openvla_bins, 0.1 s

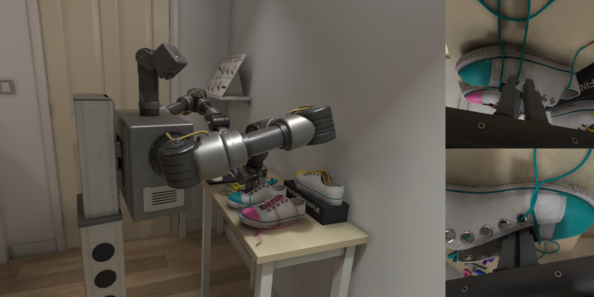R 108 171 1151, -5 79 61, -88 25 -41, 4. L 84 138 1191, 40 88 -24, 87 -28 41, 12. Base. Camera 507, 4 -97 -25

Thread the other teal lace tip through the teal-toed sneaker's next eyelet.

128 129 127 110 135 131 13 128 113 134 128 128 128 29 128 128 128
